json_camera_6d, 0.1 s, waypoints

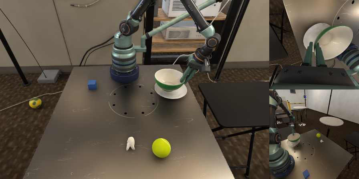R 242 -45 803, -27 62 73, -95 -28 -11, 10. Camera 570, 0 -77 -64
{"arm": {"position": [0.242, -0.045, 0.803], "rotation": [-0.132, 0.730, -0.671, -0.954, -0.279, -0.115], "gripper": 0.010}}

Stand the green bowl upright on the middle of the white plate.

{"arm": {"position": [0.254, -0.054, 0.816], "rotation": [-0.073, 0.735, -0.674, -0.957, -0.242, -0.160], "gripper": 0.000}}
